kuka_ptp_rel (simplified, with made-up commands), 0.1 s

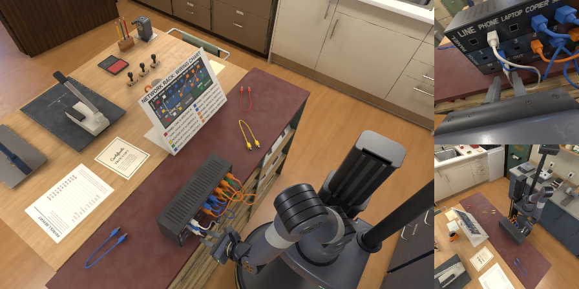R joints 34 37 125 66 -49 161, 286 -342 927, 1 -85 -53, -100 -2 0, 26. Torso joints 512. Base. Camera 551 -113 2005, -47 -33 -82, -58 82 0

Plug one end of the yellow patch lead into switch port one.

PTP_REL {A1 -1.75, A2 -1.28, A3 0.92, A4 2.10, A5 -0.38, A6 -0.68}
